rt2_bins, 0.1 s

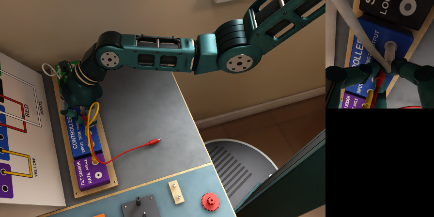R 388 405 58, -8 17 -98, -59 -80 -9, 5, tips 0 -9 150, 11 6 150, -9 5 150. Base. Camera -5 544 757, 35 -39 -85, -68 -73 6

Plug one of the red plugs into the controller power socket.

0 128 128 126 128 128 128 239 128 128 128 128 128 128 128 127 128 128 128 128
